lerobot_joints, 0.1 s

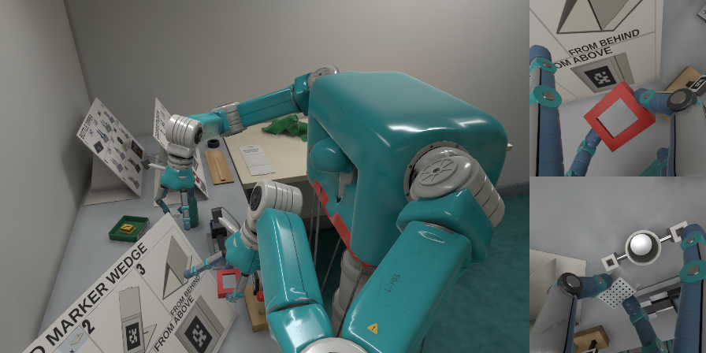R joints 59 36 -49 104 -121 98 43, 482 -131 184, 24 7 -97, -89 -39 -24, 18, tips 0 -16 122, 80 0 120, 0 15 122, -85 0 118. L joints 55 50 -56 139 -127 94 0, 365 147 193, 39 -16 -91, -5 -99 15, 47, tips 0 30 122, 83 0 119, 0 -30 122, -75 0 122. Torso joints 504. Base. Camera 381 659 716, -15 -86 -50, -98 18 -1
{"right_j1.pos": 58.8, "right_j2.pos": 35.8, "right_j3.pos": -48.7, "right_j4.pos": 104.1, "right_j5.pos": -121.3, "right_j6.pos": 98.1, "right_j7.pos": 43.3, "right_grip.pos": 14, "right_thumb_x.pos": 0.0, "right_thumb_y.pos": -16.4, "right_thumb_z.pos": 122.5, "right_index_x.pos": 80.0, "right_index_y.pos": 0.0, "right_index_z.pos": 120.2, "right_middle_x.pos": 0.0, "right_middle_y.pos": 15.0, "right_middle_z.pos": 122.5, "right_ring_x.pos": -84.8, "right_ring_y.pos": 0.0, "right_ring_z.pos": 117.7, "left_j1.pos": 54.6, "left_j2.pos": 49.7, "left_j3.pos": -56.3, "left_j4.pos": 139.1, "left_j5.pos": -127.2, "left_j6.pos": 94.2, "left_j7.pos": -0.4, "left_grip.pos": 37, "left_thumb_x.pos": 0.0, "left_thumb_y.pos": 29.9, "left_thumb_z.pos": 122.1, "left_index_x.pos": 82.8, "left_index_y.pos": 0.0, "left_index_z.pos": 118.9, "left_middle_x.pos": 0.0, "left_middle_y.pos": -30.2, "left_middle_z.pos": 122.2, "left_ring_x.pos": -74.7, "left_ring_y.pos": 0.0, "left_ring_z.pos": 121.6, "t1.pos": 504.1, "forward.pos": 0.0, "left.pos": 0.0, "turn_left.pos": 0.0}

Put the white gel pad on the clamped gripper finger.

{"right_j1.pos": 58.7, "right_j2.pos": 35.9, "right_j3.pos": -48.7, "right_j4.pos": 104.4, "right_j5.pos": -121.3, "right_j6.pos": 98.2, "right_j7.pos": 43.5, "right_grip.pos": 3, "right_thumb_x.pos": 0.0, "right_thumb_y.pos": -3.8, "right_thumb_z.pos": 115.8, "right_index_x.pos": 79.7, "right_index_y.pos": 0.0, "right_index_z.pos": 120.3, "right_middle_x.pos": 0.0, "right_middle_y.pos": -3.4, "right_middle_z.pos": 112.2, "right_ring_x.pos": -85.3, "right_ring_y.pos": 0.0, "right_ring_z.pos": 117.3, "left_j1.pos": 54.7, "left_j2.pos": 49.7, "left_j3.pos": -56.3, "left_j4.pos": 139.3, "left_j5.pos": -127.3, "left_j6.pos": 94.3, "left_j7.pos": -0.3, "left_grip.pos": 25, "left_thumb_x.pos": 0.0, "left_thumb_y.pos": -4.2, "left_thumb_z.pos": 102.1, "left_index_x.pos": 84.8, "left_index_y.pos": 0.0, "left_index_z.pos": 117.0, "left_middle_x.pos": 0.0, "left_middle_y.pos": 16.7, "left_middle_z.pos": 87.2, "left_ring_x.pos": -74.8, "left_ring_y.pos": 0.0, "left_ring_z.pos": 121.5, "t1.pos": 504.1, "forward.pos": -1.7, "left.pos": 0.4, "turn_left.pos": -0.4}
